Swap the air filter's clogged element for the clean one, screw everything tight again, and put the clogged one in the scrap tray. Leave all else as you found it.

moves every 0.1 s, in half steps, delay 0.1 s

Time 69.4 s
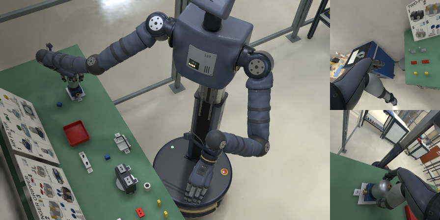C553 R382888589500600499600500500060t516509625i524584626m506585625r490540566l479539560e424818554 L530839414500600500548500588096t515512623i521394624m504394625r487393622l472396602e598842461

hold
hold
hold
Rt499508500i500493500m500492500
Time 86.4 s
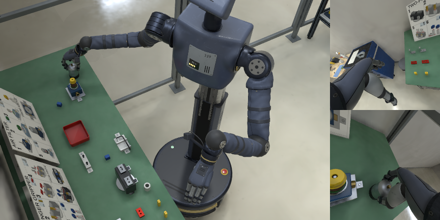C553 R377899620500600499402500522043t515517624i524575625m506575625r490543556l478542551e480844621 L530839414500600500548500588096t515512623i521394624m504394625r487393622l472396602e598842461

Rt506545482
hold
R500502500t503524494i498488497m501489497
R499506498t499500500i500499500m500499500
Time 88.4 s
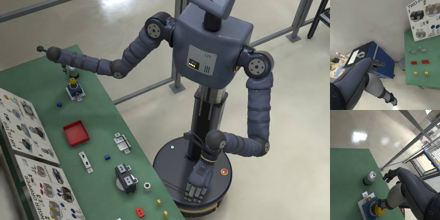C553 R380880601499600500550501586058t515510624i524584625m506583625r490541565l479539560e448848571 L530839414500600500548500588096t515512623i521394624m504394625r487393622l472396602e598842461

R508504454499594498500e425408412
R509508455499596498500e429404451
R509514461500594497500e439414484
R505522475502586499500e448428510
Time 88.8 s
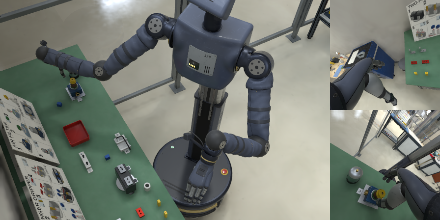C553 R382881592500600499595501532058t515510624i524584625m506583625r490540566l479539560e432830552 L530839414500600500548500588096t515512623i521394624m504394625r487393622l472396602e598842461

R503528485500574500500e461444525
R501528492500554500500e474462531
R500522497500534500500e482478526
R500510500500518500500
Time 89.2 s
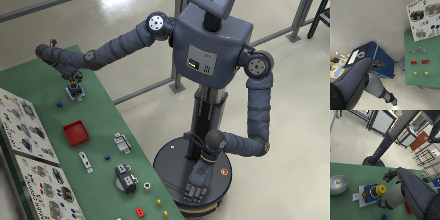C553 R382887589500600500599500484058t515510624i524584625m506583625r490540566l479539560e424817556 L530839414500600500548500588096t515512623i521394624m504394625r487393622l472396602e598842461

R500502500
hold
hold
R501500502500498500500t500504500i500496500m500496500
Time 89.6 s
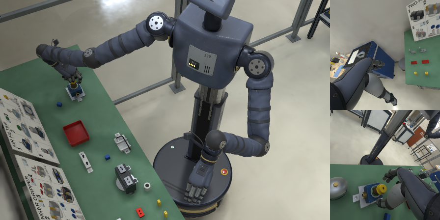C553 R382888589500600500598500479058t515510624i524584625m506583625r490540566l479539560e423816558 L530839414500600500548500588096t515512623i521394624m504394625r487393622l472396602e598842461

Rt500512500i500488500m500488500
R501500502500498500500t500512500i500488500m500488500e496492495
Rt500511500i500488500m500488500e495488494
R502500499500498500500t500510500i500488500m500488500
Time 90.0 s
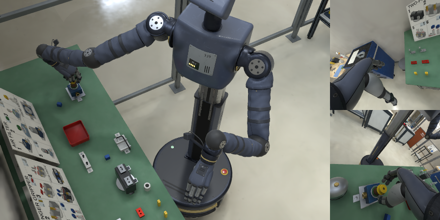C553 R383888589500600500598500480036t515521624i524572625m506572625r490540566l479539560e422816557 L530839414500600500548500588096t515512623i521394624m504394625r487393622l472396602e598842461

Rt500510500i500488500m500488500
R500500500500498500500t500511500i500494500m500494500
R500500500500496500500t500504498i499497499m500497498
R498500501500490500500t501516494i498492497m499492495r500500498l500500498
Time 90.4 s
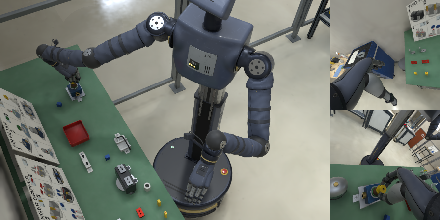C553 R383888589500600500598500481021t515527626i524563626m507563627r490540566l479539560e422815557 L531839414500600500548500588096t515512623i521394624m504394625r487393622l472396602e598842461

R500500500500484500500t503527489i497486494m499487493r500500497l500500497
R500500500500474500500t503530488i497484494m499486494r500500497
R500498500500462500500i498483494m500486494r500500497l501500497
R502498499501436502500t502529489i498483494r500500497
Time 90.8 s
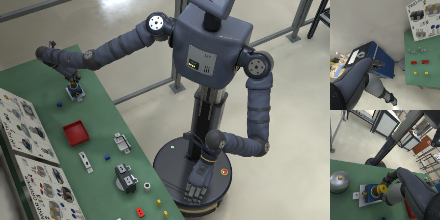C553 R383888589500600500600500497018t516529624i523563625m506562625r490540563l479539557e423816555 L530839414500600500548500588096t515512623i521394624m504394625r487393622l472396602e598842461

R500500500501410502500r500500497l501501498e543530424
R500498500500398500500r500500497l500500498
R500500500500394500500
R500500500501394502500m498485493r500501497l500500498
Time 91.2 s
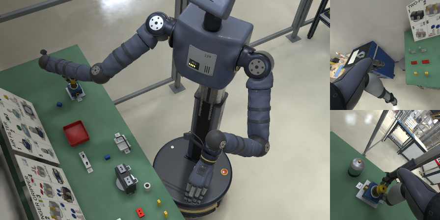C553 R383888589500600499579500561018t515529624i525562625m507562625r490540559l479540554e431822541 L530839414500600500548500588096t515512623i521394624m504394625r487393622l472396602e598842461

R499498498501396502500
R499498498500396500500
R499500498500396500500r499501499l500501499
R500500497501396502500
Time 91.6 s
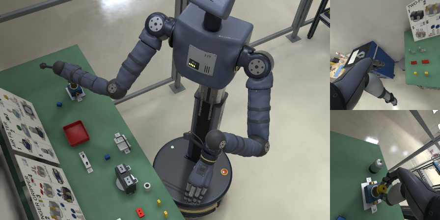C553 R383888589501600499512501599017t515530624i525562625m505562625r490541557l479540552e449833528 L530839414500600500548500588096t515512623i521394624m504394625r487393622l472396602e598842461

R500500497500394503500
R500500497498394501500r500501499l500501499e565552521
R502500499500396503500
R502500499500396503500
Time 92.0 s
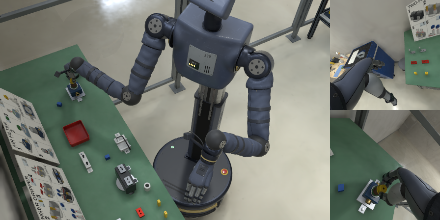C553 R383888589500600500430500571017t515530624i525562625m505562625r490542556l478541551e468847530 L530839414500600500548500588096t515512623i521394624m504394625r487393622l472396602e598842461

R500500497498396501500
R500500497497394500500
R500500497497394500500
R500500497497394500500
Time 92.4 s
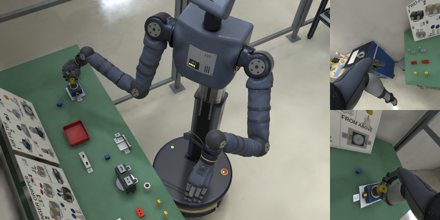C553 R383888589500600501400500509017t515530624i525562625m505562625r490542556l478541551e473856547 L530839414500600500548500588096t515512623i521394624m504394625r487393622l472396602e598842461

R502500499497394500500
R502498499497396500500e466494611
R502498499497396500500
R500498497497396500500
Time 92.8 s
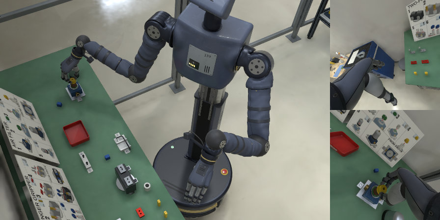C553 R383888589500600501424500435017t514529624i525562625m505562625r490542556l478541551e469859574 L530839414500600500548500588096t515512623i521394624m504394625r487393622l472396602e598842461

R502498499498396501500e439458579
R500498497498396501500e437448577
R500498497500396500500e440432596
R500498497500396500500t504530488m501487494r500501500e437414596
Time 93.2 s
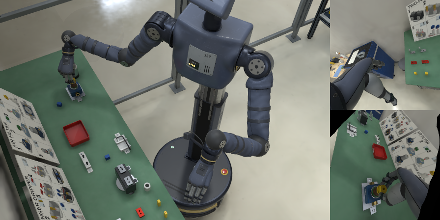C553 R383888589500600500495500400017t515529624i525561625m505561625r490542556l478541551e457850593 L530839414500600500548500588096t515512623i521394624m504394625r487393622l472396602e598842461

R500498497498398501500e428404570
R502498499497398500500e422404535
R502500499499398498500
R502500499500396500500
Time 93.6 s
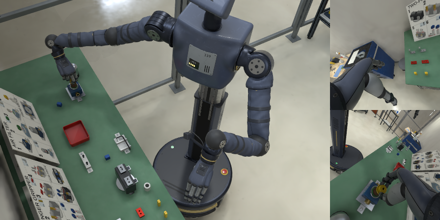C553 R383888589500600500568500426017t515529624i525561625m507561625r490543556l478541551e441830608 L530839414500600500548500588096t515512623i521394624m504394625r487393622l472396602e598842461

R500498497498396501500
R499498498500396500500e466464479
R499498498500402500500e475458498
R500498500500440500500
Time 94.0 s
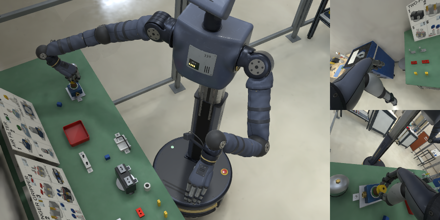C553 R383888589500600500600500505017t515529624i525561625m507562625r490543556l478541551e429818602 L530839414500600500548500588096t515512623i521394624m504394625r487393622l472396602e598842461

R500500500500480500500
hold
hold
Rt502515495i498492497m499493497e498492504
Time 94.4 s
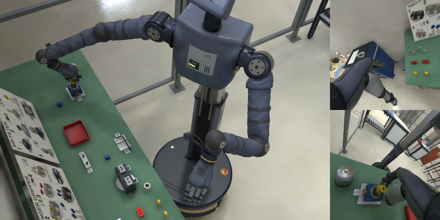C553 R383888589500600500599500514017t515529624i525561625m507562625r490543556l478541551e429818602 L530839414500600500548500588096t515512623i521394624m504394625r487393622l472396602e598842461

R500500500498502501500t500501500i500500501m500499500
R502500499498504501500t500499500i500502500m500502500e497490505
R502500499500514500500t500498500i500503500m501503500e495488504
R500500500500550500500t500497500i500504500m500504500e498488510
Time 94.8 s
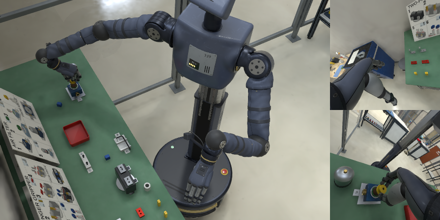C553 R383888589500600500599500511022t515527624i525563626m507563625r490543556l478541551e429816603 L530839414500600500548500588096t515512623i521394624m504394625r487393622l472396602e598842461

R500500500500586500500t500494500i500508500m500508500r500499502l500499501
R500500500500602500500t500493500i499508500m500508500r500500504l501497503
R501500502500606500500t500496500m500505500r500499504l501498505
R501500502498606501500t500499500r500497504
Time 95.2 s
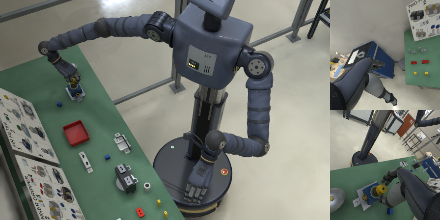C553 R383888589500600500586500449036t515520624i525572626m507572625r490543559l479539553e431815608 L530839414500600500548500588096t515512623i521394624m504394625r487393622l472396602e598842461

R502500499498606501500r500498504l500500502
R500500500500606500500m499500500r500499505l500500504
R501498502500606500500
R501498502498604501500l500500502
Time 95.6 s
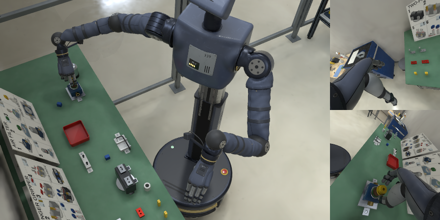C553 R383888589501600500522500402037t515520624i524573626m506573625r490540564l479539558e445820623 L530839414500600500548500588096t515512623i521394624m504394625r487393622l472396602e598842461

R501498502500604503500l500500501
R500500500501604502500
R502500499498600501500e586548505
R500500497500596503500e579562482
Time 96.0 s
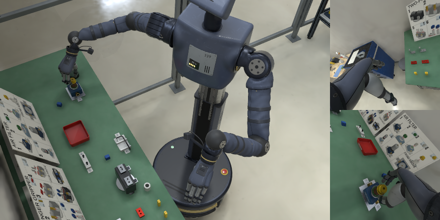C553 R383888589501600500446501416037t515520624i524573626m506573626r490540566l478539559e465826633 L530839414500600500548500588096t515512623i521394624m504394625r487393622l472396602e598842461

R499500496501594502500
R499500496501596502500e548564451
R500500497501602502500
R499500498501604502500
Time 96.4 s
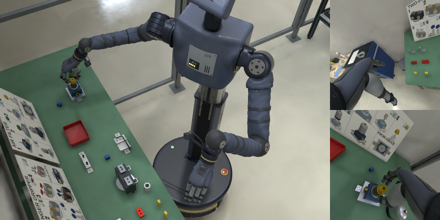C553 R383888589501600499401500484037t515520624i524573626m506573626r490540566l478539560e481844622 L530839414500600500548500588096t515512623i521394624m504394625r487393622l472396602e598842461

R497500497503606500500
R499500496503606500500
R499498496503606500500
R500500497502606499500
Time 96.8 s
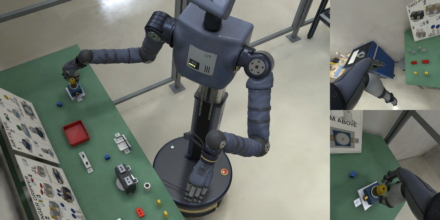C553 R383888589499600499415500552037t515520624i524573626m506573626r490540566l478539560e481855604 L530839414500600500548500588096t515512623i521394624m504394625r487393622l472396602e598842461

R500500497503606497500e436510394
R500498497503606497500
R499496498502606499500
R499496498502606499500e418468380
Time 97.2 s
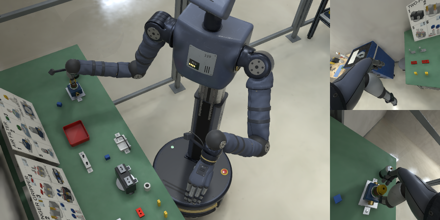C553 R383888589499600499479501598037t515520624i524573626m506573626r490540566l478539560e469858580 L530839414500600500548500588096t515512623i521394624m504394625r487393622l472396602e598842461

R499496498500606497500e411448363
R500498494500606497500e403424375
R503498495502606496500e397404407
R502498496502606496500e395390445
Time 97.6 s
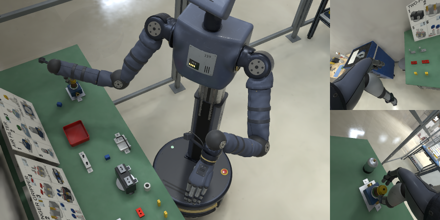C553 R383888589499600499557502582037t515520624i524573626m506573626r490540566l478539560e450847554 L530839414500600500548500588096t515512623i521394624m504394625r487393622l472396602e598842461

R500498497500604497500e399386484
R499496498500604497500e410388521
R499496498500604500500e424402547
R499496496500576500500
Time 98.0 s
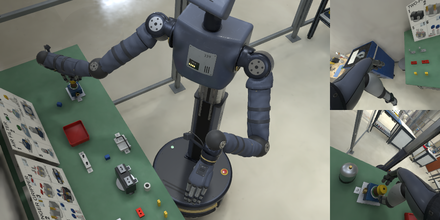C553 R383888589500600500599500516037t515520624i524573626m506573626r490540566l478539560e429824549 L530839414500600500548500588096t515512623i521394624m504394625r487393622l472396602e598842461

R500498497499534498500
R502498499
hold
Rt500501500i499498500m500499500
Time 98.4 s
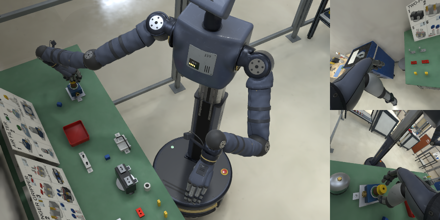C553 R383888589500600499600500492037t515520624i524573626m506573626r490540566l478539560e423816555 L530839414500600500548500588096t515512623i521394624m504394625r487393622l472396602e598842461

Rt500509500i499489500m500490500
Rt500512500i500487500m500488500
R501500502500498500500t500512500i500488500m500488500
Rt500504500i500498499m500494499
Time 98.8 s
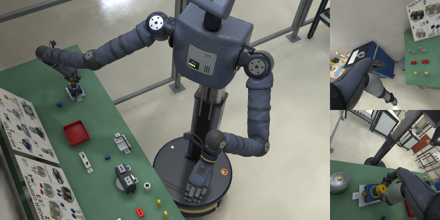C553 R383888589500600499600500492021t514528625i524564627m506563626r490540566l478539560e423816555 L530839414500600500548500588096t515512623i521394624m504394625r487393622l472396602e598842461

R500500500501492502500t502508498i499494498m500497498
R500502500500486500500t503520493i498488496m500492495r500500498l501501498
R498500501500460500500t504531488i497483494m500487493r500500497e511508470
R498500501501424502500t503531487i497482493l501501497
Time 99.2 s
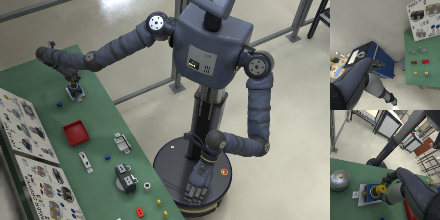C553 R383888589500600499600500502018t515529625i524563626m506562625r490540565l479539558e424817554 L530839414500600500548500588096t515512623i521394624m504394625r487393622l472396602e598842461

R500500500501402502500m499487494r500500497
R500500500503394500500t503529488r500500497l500500498e563544420
R498500501502394499500r500500497l500500498
R498500501500396500500r500500497l500500498
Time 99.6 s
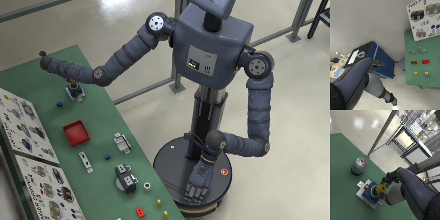C553 R383888589500600499573500569017t515530624i525563626m506562625r490540561l479540556e434824539 L530839414500600500548500588096t515512623i521394624m504394625r487393622l472396602e598842461

R498500501501396502500
R500500500501394502500r500501497l500501498
R499500498500394500500
R499500498500396500500
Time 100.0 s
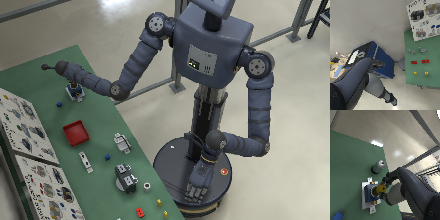C553 R383888589500600499501501600017t514530624i525563626m505562625r490541558l479541553e452835527 L531839414500600500548500588096t515512623i521394624m504394625r487393622l472396602e598842461

R499500498500396500500r499501499l500501498
R499500498501394502500
R499500498501394502500
R499500498498396501500i496481493r500501499
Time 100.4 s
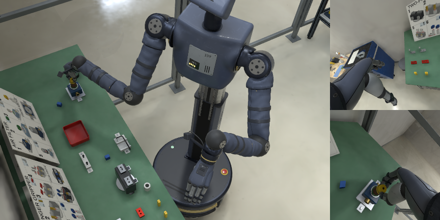C553 R383887589500600501422500563017t514530624i525563626m505562625r490542556l478542551e469848532 L530839414500600500548500588096t515512623i521394624m504394625r487393622l472396602e598842461

R497500497497394500500
R499500496498394501500
R499500496498394501500
R499500496497394500500
